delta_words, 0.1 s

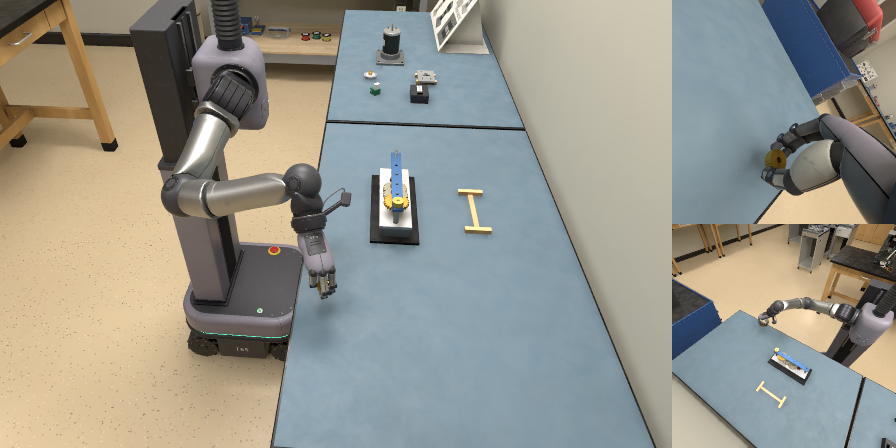R -20 718 635, 0 100 0, 27 0 -96, 18, tips 12 22 104, 20 53 106, 5 54 105, -8 34 49. Base. Camera 770, 0 66 75, 100 0 0

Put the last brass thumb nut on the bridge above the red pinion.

R right 26 up 14 away 62 ccw 7 close 15t501510497i499494498m500495498r500501498 B500500500
